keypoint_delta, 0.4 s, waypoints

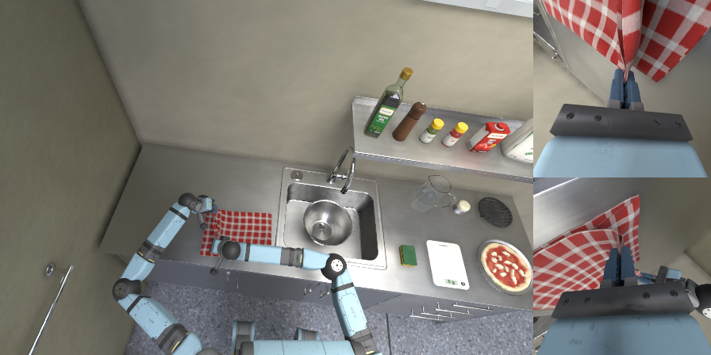R -101 1270 421, -41 84 36, -89 -45 4, 4. L -131 1275 602, 57 80 21, -82 57 3, 3. Camera 2255, 8 85 53, 100 -9 0

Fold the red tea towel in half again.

R493537498477489500486490500 L475537499513492499504496499
